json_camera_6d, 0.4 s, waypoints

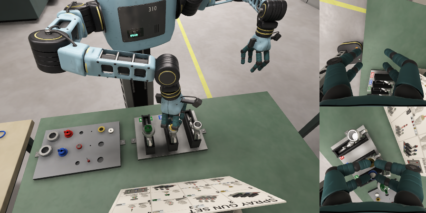R 57 54 649, 17 68 71, -35 72 -60, 5, tips 19 -11 109, 19 10 109, -19 13 111, -19 -13 111. L 404 -185 813, 2 71 71, 31 67 -68, 49, tips 19 33 131, 19 -33 131, -19 -33 131, -19 33 131. Base. Camera 715, 1 -64 -77
{"right": {"position": [0.057, 0.054, 0.649], "rotation": [0.920, 0.145, -0.363, -0.351, 0.715, -0.604], "gripper": 0.005, "thumb": [0.019, -0.011, 0.109], "index": [0.019, 0.010, 0.109], "middle": [-0.019, 0.013, 0.111], "ring": [-0.019, -0.013, 0.111]}, "left": {"position": [0.404, -0.185, 0.813], "rotation": [0.951, -0.229, 0.208, 0.309, 0.669, -0.676], "gripper": 0.049, "thumb": [0.019, 0.033, 0.131], "index": [0.019, -0.033, 0.131], "middle": [-0.019, -0.033, 0.131], "ring": [-0.019, 0.033, 0.131]}, "base": [0.000, 0.000, 0.000]}

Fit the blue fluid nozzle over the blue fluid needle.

{"right": {"position": [0.074, 0.062, 0.664], "rotation": [0.927, 0.112, -0.358, -0.323, 0.724, -0.609], "gripper": 0.005, "thumb": [0.019, -0.011, 0.109], "index": [0.019, 0.010, 0.109], "middle": [-0.019, 0.002, 0.102], "ring": [-0.019, -0.002, 0.102]}, "left": {"position": [0.403, -0.185, 0.813], "rotation": [0.951, -0.228, 0.209, 0.309, 0.669, -0.676], "gripper": 0.049, "thumb": [0.019, 0.033, 0.131], "index": [0.019, -0.034, 0.131], "middle": [-0.019, -0.033, 0.131], "ring": [-0.019, 0.033, 0.131]}, "base": [0.000, 0.000, 0.000]}
